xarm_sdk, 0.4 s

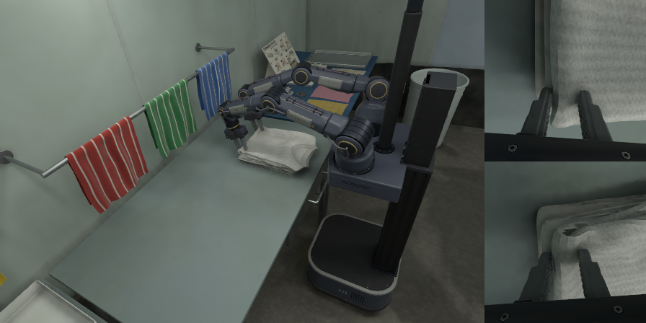R 615 -76 889, -28 0 -96, -96 -1 28, 28. L 613 117 890, -28 0 -96, -96 -1 28, 28. Base. Camera -84 1152 1772, 45 -65 -61, -86 -49 -11
right.set_servo_cartesian([614.9, -76.0, 889.2, 164.0, 0.0, -89.2])
right.set_gripper_position(218)
left.set_servo_cartesian([613.2, 117.0, 890.4, 163.8, -0.1, -89.4])
left.set_gripper_position(219)
base.move(0.0, 0.0, 0.0)

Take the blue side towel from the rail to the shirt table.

right.set_servo_cartesian([637.3, -75.4, 895.6, 172.2, 0.0, -89.3])
left.set_servo_cartesian([634.0, 116.3, 895.4, 172.2, 0.0, -89.4])
base.move(0.0, -0.2, 0.0)
